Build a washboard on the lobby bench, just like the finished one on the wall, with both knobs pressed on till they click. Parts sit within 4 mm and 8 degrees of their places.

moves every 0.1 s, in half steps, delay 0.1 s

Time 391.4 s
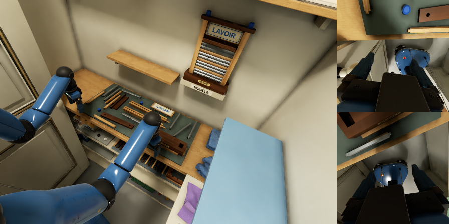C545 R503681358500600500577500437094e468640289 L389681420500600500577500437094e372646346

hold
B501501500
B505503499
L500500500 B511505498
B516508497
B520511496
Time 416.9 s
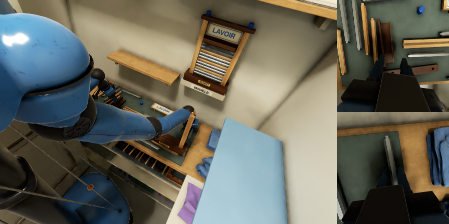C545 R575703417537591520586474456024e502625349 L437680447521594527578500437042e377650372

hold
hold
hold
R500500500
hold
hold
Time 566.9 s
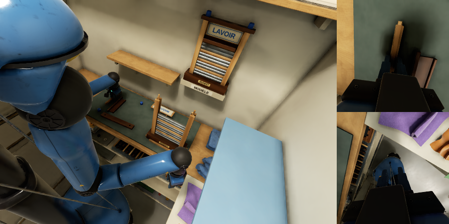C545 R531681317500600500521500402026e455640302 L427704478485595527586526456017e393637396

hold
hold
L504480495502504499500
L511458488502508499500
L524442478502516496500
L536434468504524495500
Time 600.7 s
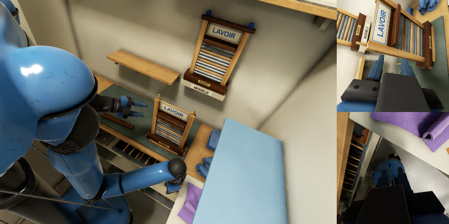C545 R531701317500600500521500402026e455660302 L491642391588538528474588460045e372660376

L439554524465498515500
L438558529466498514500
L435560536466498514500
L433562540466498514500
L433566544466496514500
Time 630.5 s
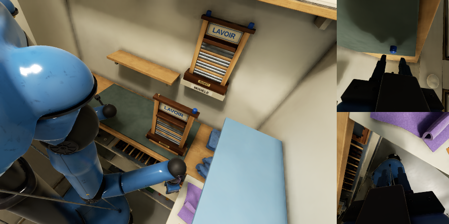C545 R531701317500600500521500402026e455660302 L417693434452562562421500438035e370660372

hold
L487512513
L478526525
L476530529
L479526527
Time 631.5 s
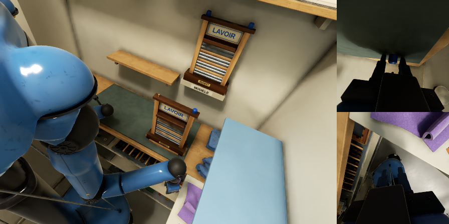C545 R531701317500600500521500402026e455660302 L410702444451562562421500438035e368659369

L500500500500500500465
L500500500
hold
hold
hold
hold
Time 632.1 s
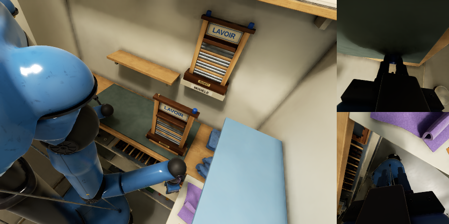C545 R531701317500600500521500402026e455660302 L410702443452562562421500438021e368659369

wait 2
L515478490500506500500
L532454480502516499500
L550444471502526499500
L567440463502532499500
L574438460502534499500
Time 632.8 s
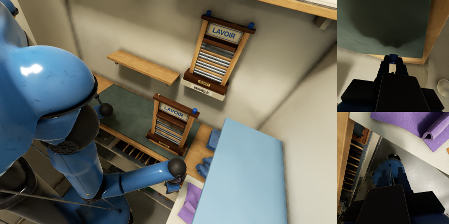C545 R531701318500600500521500402026e455660302 L417694439460562568415501448021e366659370

L575438462502536499500
L566444470500532500500
L552454477500524500500
L528474487500512500500
hold
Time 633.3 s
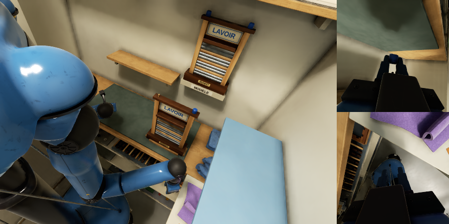C545 R531701317500600500521500402026e455660302 L435678430482561577403502476021e368660374

L501498502
hold
L500500500
hold
L513488494500506500500
L535466485500518500500
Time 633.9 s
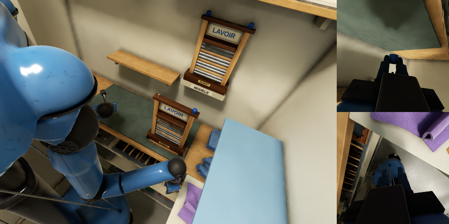C545 R531701317500600500521500402026e455660302 L436677429483561577403502477021e369660374

L555446475500528500500
L568434469500532500500
L574426468500534500500
L576424467498536501500
L573424466498538501500
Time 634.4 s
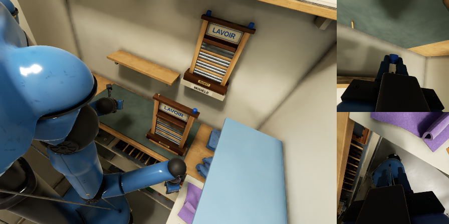C545 R531701317500600500521500402026e455660302 L454660421506561579400502506021e378660376

L573424466500538500500
L571424467499536498500
L572424464499536498500
L573424462500538500500
L573424462500538500500
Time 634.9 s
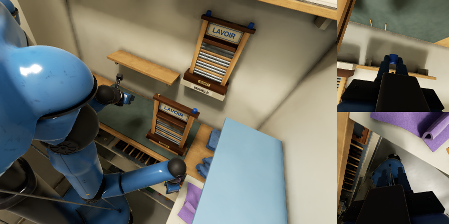C545 R531701317500600500521500402026e455660302 L474639411533562571409502540021e396659375

L573426462500536500500
L574428460500536500500
L577430457500536500500
L578434456501536502500
L571450467502530499500
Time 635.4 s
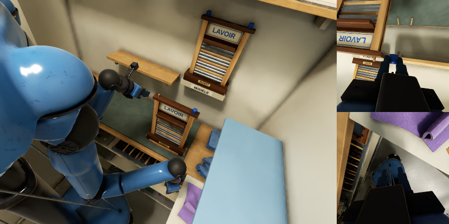C545 R531701317500600500521500402026e455660302 L495619400554562556428501569021e420652372

L559476484502520499500
L537492498500512500500
L514498503
hold
hold
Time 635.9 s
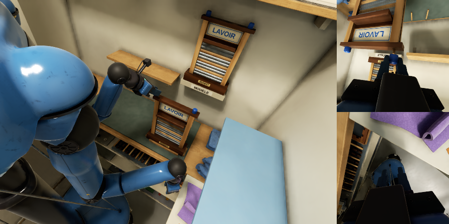C545 R531701318500600500521500402026e455660302 L506614397562562548438500579021e430646372

hold
L511502507502500499500
L522502517
L521504518
L516504514501500497500
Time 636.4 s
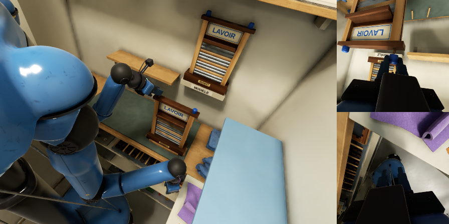C545 R531701317500600500521500402026e455660302 L509614399562562549438500579021e430646373

L507506507
L501508502
L499510498
L499512498
hold
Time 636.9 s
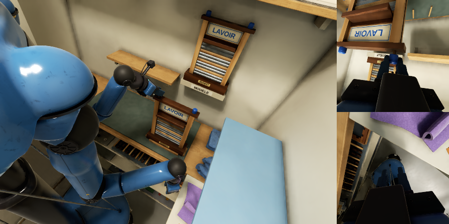C545 R531701317500600500521500402026e455660302 L510617400562561549438500579021e429647374

hold
hold
L500506500
L500512500
L500514500
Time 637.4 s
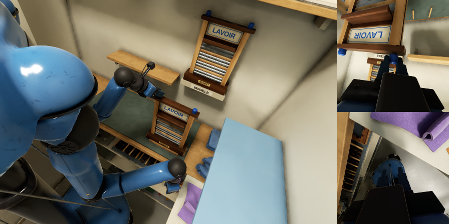C545 R531701317500600500521500402026e455660302 L511618400562561549438500579021e428647374

L500512500
hold
hold
hold
L501502502
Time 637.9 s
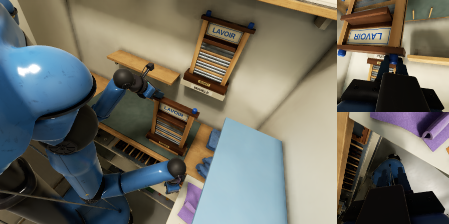C545 R531701317500600500521500402026e455660302 L510619400563560549438500579021e426648374

L501496502
hold
hold
L499496498
hold
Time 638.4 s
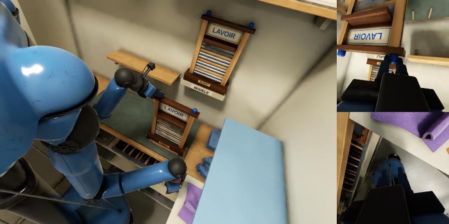C545 R531701318500600500521500402026e455661302 L511619400562561549438500579021e427648374

hold
hold
L500502500
L500506500500500500514
hold
hold
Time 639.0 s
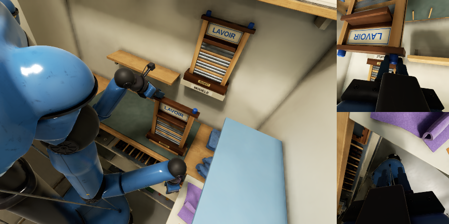C545 R531701318500600500521500402026e455660302 L511619400562561549438500579021e427648374

hold
hold
hold
hold
hold
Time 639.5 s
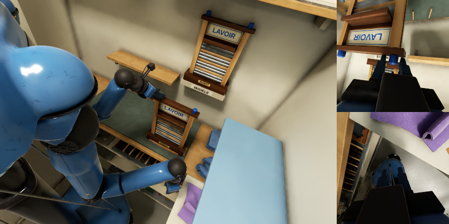C545 R531701317500600500521500402026e455660302 L511619400562561549438500579035e427648374

L486486490
L471476480500500500525
L458480479
L448496485
L441526499
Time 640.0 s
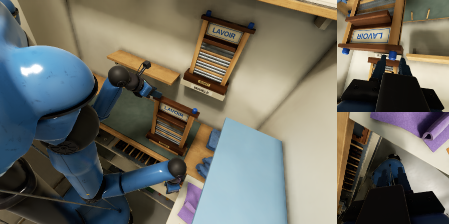C545 R531701317500600500521500402026e455660302 L505616397563561549438500579035e426648372

L437554513499498498500
L438568522
L442570524
L448572526501500502500
L453572527
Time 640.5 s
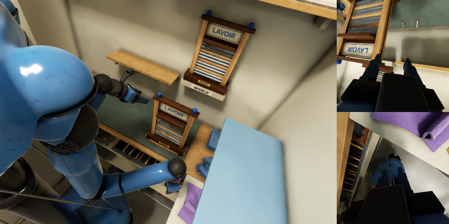C545 R531701318500600500521500402026e455660302 L489630400563561549438501578060e403658374

L463562523
L474546519
L486526511
hold
hold
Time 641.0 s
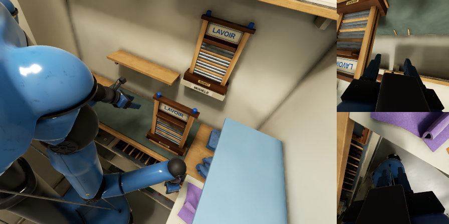C545 R531701317500600500521500402026e455660302 L480644406562561549438500578060e382661376

hold
hold
hold
hold
hold
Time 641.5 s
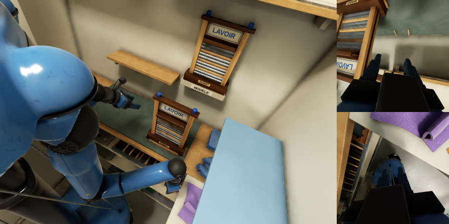C545 R531701317500600500521500402026e455660302 L480644406562561549438500578060e382661376

hold
hold
hold
hold
hold
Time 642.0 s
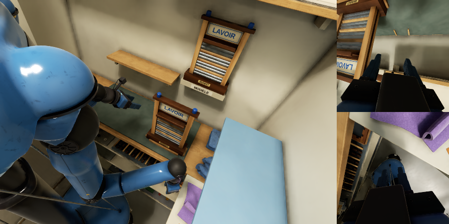C545 R531701317500600500521500402026e455660302 L480644406562561549438500578060e382661376

hold
hold
hold
hold
hold
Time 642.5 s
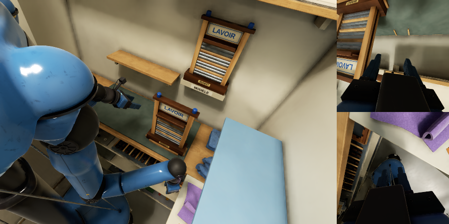C545 R531701317500600500521500402026e455660302 L480644406562561549438500578060e382661376

done
